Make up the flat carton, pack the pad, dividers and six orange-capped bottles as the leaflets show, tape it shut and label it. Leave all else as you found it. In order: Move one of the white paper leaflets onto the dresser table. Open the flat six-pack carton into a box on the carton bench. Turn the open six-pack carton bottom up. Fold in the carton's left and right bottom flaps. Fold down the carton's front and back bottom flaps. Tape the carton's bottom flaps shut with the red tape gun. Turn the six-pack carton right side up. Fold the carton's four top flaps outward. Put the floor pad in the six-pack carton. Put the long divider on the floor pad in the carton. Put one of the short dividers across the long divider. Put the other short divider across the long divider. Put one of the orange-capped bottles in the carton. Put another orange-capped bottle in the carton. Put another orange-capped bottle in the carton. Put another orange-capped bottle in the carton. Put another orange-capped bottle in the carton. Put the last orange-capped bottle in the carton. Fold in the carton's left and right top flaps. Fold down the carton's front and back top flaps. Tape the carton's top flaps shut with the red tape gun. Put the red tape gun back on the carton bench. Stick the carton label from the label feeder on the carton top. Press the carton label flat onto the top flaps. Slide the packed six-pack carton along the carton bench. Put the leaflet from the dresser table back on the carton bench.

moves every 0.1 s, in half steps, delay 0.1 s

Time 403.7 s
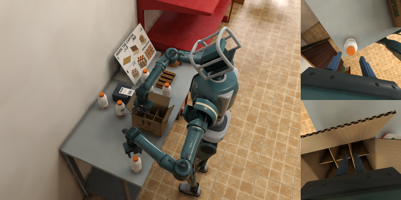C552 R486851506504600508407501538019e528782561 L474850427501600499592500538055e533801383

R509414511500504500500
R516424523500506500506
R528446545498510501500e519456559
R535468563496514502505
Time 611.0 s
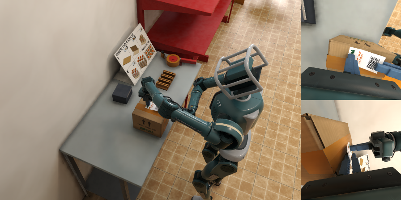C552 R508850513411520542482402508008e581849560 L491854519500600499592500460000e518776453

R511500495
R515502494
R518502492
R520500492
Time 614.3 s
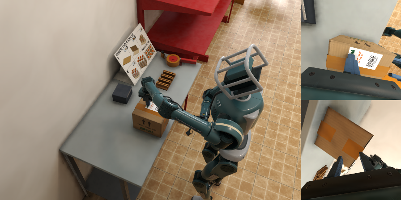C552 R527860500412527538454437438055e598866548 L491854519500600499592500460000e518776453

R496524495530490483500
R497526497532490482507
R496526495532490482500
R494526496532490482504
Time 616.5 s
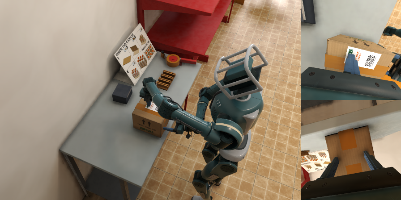C552 R522874498414533539459501409076e591862549 L493854518498600500591502459000e518774452

L515508494
hold
L509508496
hold
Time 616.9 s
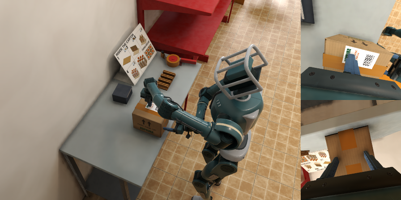C552 R522874498414533539459501409076e591862549 L494854518498600500591502459000e518774451

hold
L509508496
L513510495
L518510492
L522510491
L522510491
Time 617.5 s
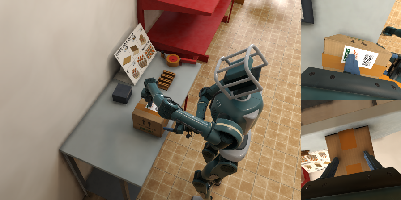C552 R522874498414533539459501409076e591862549 L495854517498600500591502459000e518773450

L522510491
L522510491
L520510490
L520510490
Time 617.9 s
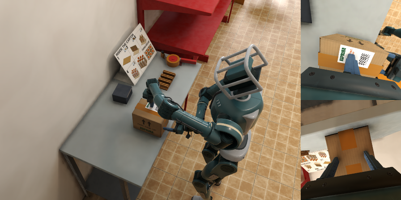C552 R522874498414533539459501409076e591862549 L498854516498600500591502460000e518771449

L520510490
L522510491
L522510491
L522510491
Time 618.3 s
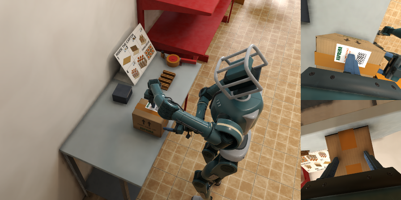C552 R522874498414533539459501409076e591862549 L500854515498600500591502460000e518770447

L521512489
L521510489
L521510489
L522510491
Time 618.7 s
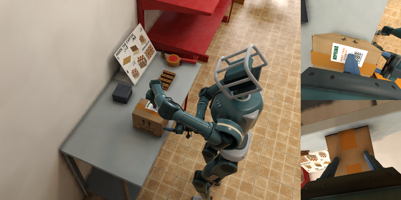C552 R522874498414533539459501409076e591862549 L503854514498600500591502460000e518769446

L520510492
L520510492
L521510489
L521510489
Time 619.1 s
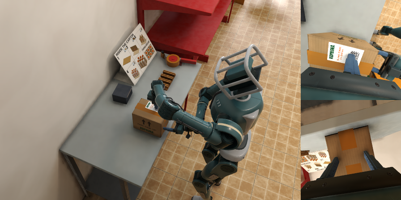C552 R522874498414533539459501409076e591862549 L505854513498600500591502460000e518768445

L521510489
L520510490
hold
hold
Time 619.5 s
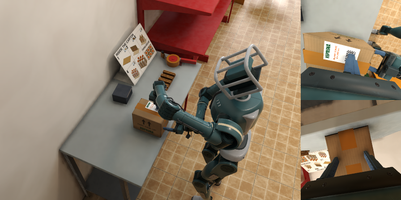C552 R522874498414533539459501409076e591862549 L508854512498600500591502459000e518767445

hold
hold
L509510496
L513510495497500497500
L519510494
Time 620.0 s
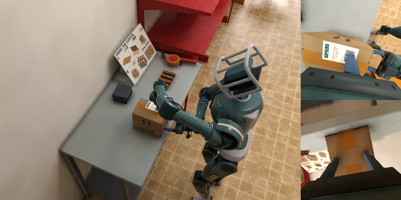C552 R522874498414533539459501409076e591862549 L508854512498600500591502460000e518767444

L524510496496502495500
L526510504
L521510515
L515510520
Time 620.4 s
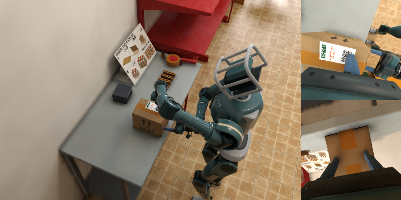C552 R522874498414533539459501409076e591862548 L511854512499600499591500459000e519767446

L500508522
L490510522
L480510519
L473508513
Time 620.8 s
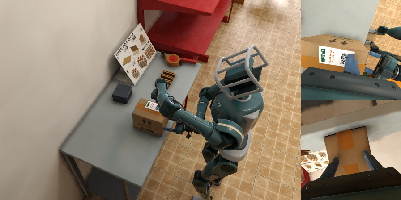C552 R522874498414533539459501409076e591862549 L510854516501600498591499459000e519769449

L470508510
L468508511
L468508511
L470508510
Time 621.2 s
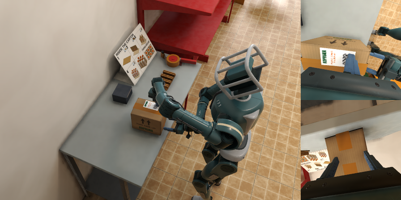C552 R522874498414533539459501409076e591862549 L506854518501600498591498459000e519771451

L469508509
L467508509
L467508509
L470508510
